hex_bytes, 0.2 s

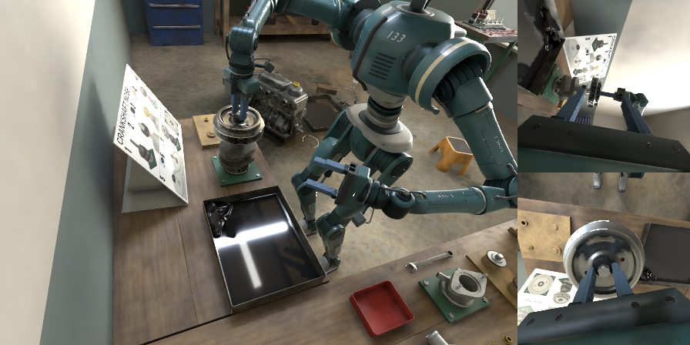R -11 461 717, 1 100 0, 64 -1 -77, 30. L 193 477 497, -92 0 39, 2 -100 3, 66. Base. Camera 699, 7 70 71, 99 -11 0

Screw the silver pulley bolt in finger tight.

7FD8067FE8057FE27DBAB800800800800800800667800800800
